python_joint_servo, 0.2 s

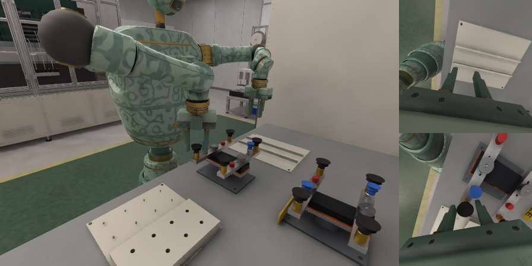R joints 104 34 -110 120 -118 88 -70, 380 -121 122, 0 0 -100, 77 64 0, 44. L joints 106 65 -107 129 118 -98 4, 366 271 151, 0 0 -100, 100 1 0, 37. Torso joints 365. Base. Camera 754 -508 393, -63 67 -38, 72 69 2
right.servo_j([1.809, 0.591, -1.916, 2.096, -2.052, 1.528, -1.226])
right.gripper.move(0.044)
left.servo_j([1.848, 1.128, -1.871, 2.246, 2.063, -1.705, 0.064])
left.gripper.move(0.037)
torso.move(0.365)
base.move(0.000, 0.000, 0.000)

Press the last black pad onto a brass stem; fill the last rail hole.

right.servo_j([1.820, 0.597, -1.911, 2.106, -2.044, 1.535, -1.228])
